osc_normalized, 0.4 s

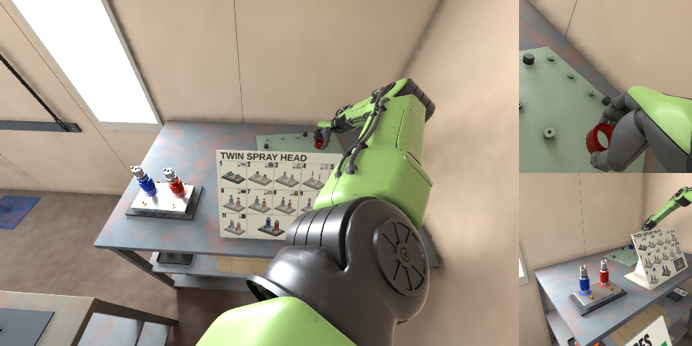R 300 -757 911, 0 1 -100, 80 -60 0, 39, tips 15 18 124, 24 72 125, 6 72 126, -10 42 58. Base. Head -52 50. Camera 97 -61 1506, 39 -51 -77, -79 -61 0

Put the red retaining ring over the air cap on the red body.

[0.013, -0.009, 0.279, 0.014, -0.001, 0.008, 0.48, -0.009, -0.002, 0.007, 0.000, 0.000, 0.000, 0.000, 0.000, 0.000, 0.000, 0.000, 0.000, 0.000, 0.000, 0.000, 0.000, 0.000]
